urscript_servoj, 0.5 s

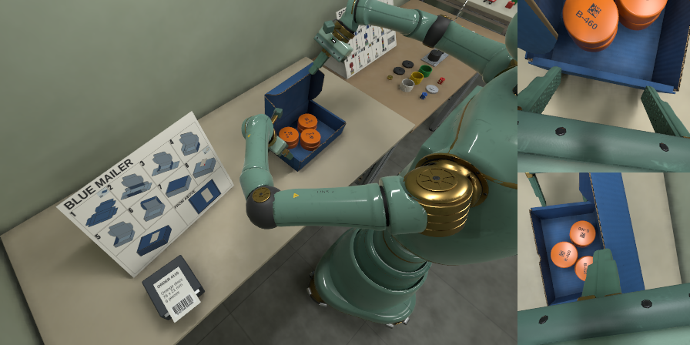R joints 84 30 -66 93 109 -88 -10, 553 -45 278, 23 51 -83, 96 1 27, 0. L joints 72 42 -83 86 116 -69 -34, 512 143 73, 1 -51 -86, -100 -1 0, 100. Torso joints 337. Base. Camera 108 635 868, 39 -39 -83, -69 -72 1
servoj([1.4703, 0.5232, -1.1512, 1.6302, 1.9073, -1.5384, -0.1664]) # right
rq_move(255) # right
servoj([1.2611, 0.7312, -1.4530, 1.5086, 2.0198, -1.2026, -0.5996]) # left
rq_move(23) # left
set_torso([0.337])
set_base([0.000, 0.000, 0.0000])

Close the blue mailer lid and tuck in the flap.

servoj([1.4920, 0.5055, -1.1671, 1.5845, 1.9822, -1.5811, -0.1523]) # right
rq_move(162) # right
servoj([1.2561, 0.7242, -1.4613, 1.5029, 2.0007, -1.1977, -0.5962]) # left
set_base([0.000, 0.000, -0.0004])
